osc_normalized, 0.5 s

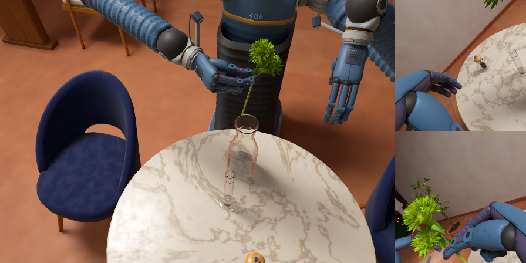R 714 69 445, -19 97 -14, 98 20 0, 0, tips 17 28 145, 15 44 142, 6 37 74, -10 36 58. L 672 271 371, 0 0 -100, -100 0 0, 116, tips 15 27 139, 23 -111 142, 6 -111 142, -11 -112 137. Camera 1329 116 1003, -59 -19 -79, -27 96 -4

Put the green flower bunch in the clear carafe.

[0.020, 0.031, -0.529, 0.024, 0.003, 0.001, 1.00, 0.000, 0.000, 0.000, 0.000, 0.000, 0.000, 0.000, 0.000, 0.000, 0.000, 0.000, 0.000, 0.002, 0.003, -0.002, 0.000, 0.000, 0.000, -1.00, 0.000, 0.000, 0.000, 0.000, 0.000, 0.000, 0.000, 0.000, 0.000, 0.000, 0.000, 0.000]
